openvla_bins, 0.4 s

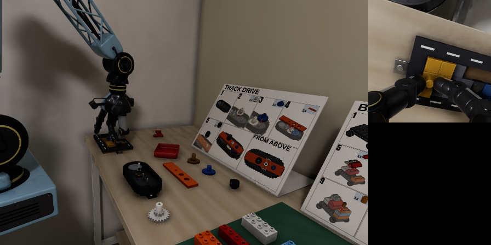R -259 58 845, -12 95 29, -69 -29 66, 9, tips 0 -17 176, 30 106 171, 0 15 178, -30 105 171. Camera 316, 6 -97 -24

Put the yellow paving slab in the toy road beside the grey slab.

128 131 129 128 128 128 0 128 128 128 128 128 128 128 128 128 128 128 128
